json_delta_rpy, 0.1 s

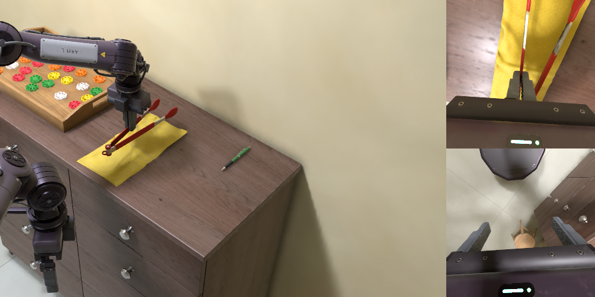R 304 44 156, 0 0 -100, 0 100 0, 110. L 451 568 73, 2 0 -100, 82 -57 2, 3. Camera 460 -672 1079, 16 74 -65, 99 -13 9

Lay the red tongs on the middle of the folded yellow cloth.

{"left": {"position": {"x": -1.2, "y": -1.1, "z": -9.5}, "rotation": {"roll": 0.1, "pitch": 0.1, "yaw": -0.3}, "grip": 0.00}}
